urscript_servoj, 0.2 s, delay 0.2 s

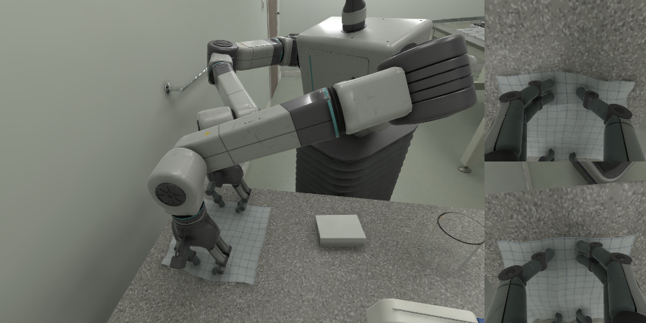R joints 110 0 -101 76 100 -81 -59, 615 102 887, 1 0 -100, -69 72 0, 33, tips 0 -25 145, 12 24 146, -12 24 146. L joints 121 23 -124 70 116 -72 172, 739 222 887, 1 0 -100, 69 -72 0, 32, tips 0 25 145, 12 -24 146, -12 -24 146. Torso joints 177. Camera 775 530 1354, -36 -72 -59, -85 51 -10
servoj([1.9244, 0.0074, -1.7624, 1.3333, 1.7453, -1.4131, -1.0356]) # right
rq_move(189) # right
set_thumb([0.000, -0.025, 0.145]) # right
set_index([0.012, 0.024, 0.146]) # right
set_middle([-0.012, 0.024, 0.146]) # right
servoj([2.1187, 0.3990, -2.1689, 1.2230, 2.0257, -1.2609, 2.9952]) # left
rq_move(191) # left
set_thumb([0.000, 0.025, 0.145]) # left
set_index([0.012, -0.024, 0.146]) # left
set_middle([-0.012, -0.024, 0.146]) # left
set_torso([0.177])

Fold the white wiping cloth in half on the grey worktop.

servoj([1.9206, 0.0054, -1.7686, 1.3320, 1.7413, -1.4098, -1.0349]) # right
rq_move(219) # right
set_thumb([0.000, -0.017, 0.145]) # right
set_index([0.012, 0.017, 0.146]) # right
set_middle([-0.012, 0.018, 0.146]) # right
servoj([2.1140, 0.4015, -2.1690, 1.2240, 2.0262, -1.2530, 2.9932]) # left
rq_move(216) # left
set_thumb([0.000, 0.018, 0.146]) # left
set_index([0.012, -0.017, 0.147]) # left
set_middle([-0.012, -0.018, 0.146]) # left
